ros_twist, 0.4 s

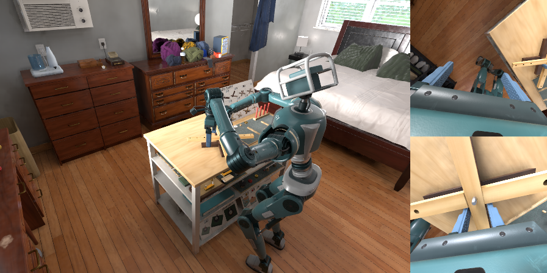R 496 -78 72, 0 0 -100, 69 -72 0, 38. L 309 382 387, 0 0 -100, 39 -92 0, 110. Base. Camera -181 1126 978, 48 -68 -55, -81 -59 3

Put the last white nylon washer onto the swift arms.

right_twist: {linear: {x: 0.001, y: -0.004, z: 0.031}, angular: {x: 0.00, y: 0.00, z: 0.00}}
right_gripper: {position: 0.044}
left_twist: {linear: {x: 0.000, y: 0.000, z: 0.000}, angular: {x: 0.00, y: 0.00, z: 0.00}}
left_gripper: {position: 0.110}
cmd_vel: {linear: {x: 0.000, y: 0.000}, angular: {z: 0.000}}
